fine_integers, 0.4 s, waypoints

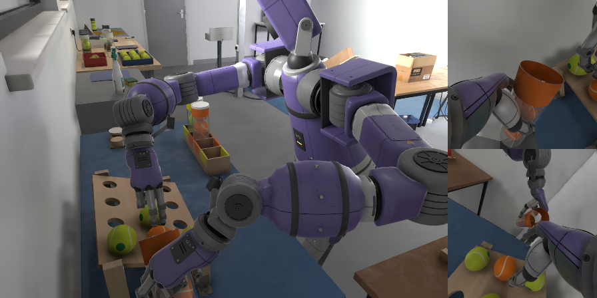R 539 148 224, -1 1 -100, 8 100 1, 78, tips 14 0 124, 24 93 126, 6 93 126, -10 40 66. L 551 341 189, 1 -15 -99, -100 -8 0, 67, tips 16 -6 125, 24 -88 126, 6 -88 125, -10 -43 55. Base. Camera 618 724 668, -35 -81 -46, -92 39 0
53874,14756,22356,-1332,-31327,-86,7846,1448,-35,12430,2410,9304,12561,635,9318,12559,-973,3991,6575,55091,34112,18859,22240,-20634,1751,6708,1578,-591,12453,2375,-8769,12573,594,-8829,12514,-990,-4316,5533,0,0,0

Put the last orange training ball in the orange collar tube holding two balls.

53946,14740,16567,-1337,-31332,-94,7881,1453,-110,12430,2406,9386,12555,632,9336,12560,-1025,4006,6503,55036,34063,18882,22181,-20599,1786,5200,1683,-3694,12051,2274,-7350,12547,579,-7132,12215,-988,-4320,5526,7,6,0
